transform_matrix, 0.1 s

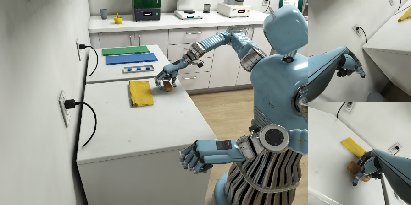R 476 -359 26, 0 0 -100, 100 0 0, 63, tips 16 49 128, 25 128 127, 7 129 127, -10 63 72, -21 61 63. L 549 241 64, 16 -5 -99, -92 34 -17, 8, tips 17 -66 127, 16 -112 128, 6 -69 81, -9 -63 72, -20 -61 63. Camera 766 667 600, -17 -82 -54, -98 20 0
right matrix: 0.002 1.000 -0.004 0.476 1.000 -0.002 0.001 -0.359 0.001 -0.004 -1.000 0.026; gripper: 0.063; thumb: 0.016 0.049 0.128; index: 0.025 0.128 0.127; middle: 0.007 0.129 0.127; ring: -0.010 0.063 0.072; little: -0.021 0.061 0.063
left matrix: -0.347 -0.924 0.160 0.549 -0.938 0.343 -0.053 0.241 -0.006 -0.169 -0.986 0.064; gripper: 0.008; thumb: 0.017 -0.066 0.127; index: 0.016 -0.112 0.128; middle: 0.006 -0.069 0.081; ring: -0.009 -0.063 0.072; little: -0.020 -0.061 0.063

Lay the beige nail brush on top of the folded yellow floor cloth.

right matrix: 0.002 1.000 -0.005 0.476 1.000 -0.002 0.001 -0.359 0.001 -0.005 -1.000 0.025; gripper: 0.058; thumb: 0.016 0.052 0.128; index: 0.025 0.124 0.127; middle: 0.007 0.125 0.127; ring: -0.010 0.063 0.071; little: -0.020 0.061 0.062
left matrix: -0.348 -0.924 0.159 0.549 -0.937 0.344 -0.054 0.241 -0.005 -0.168 -0.986 0.063; gripper: 0.007; thumb: 0.017 -0.067 0.127; index: 0.016 -0.112 0.127; ring: -0.010 -0.063 0.072; little: -0.020 -0.061 0.062
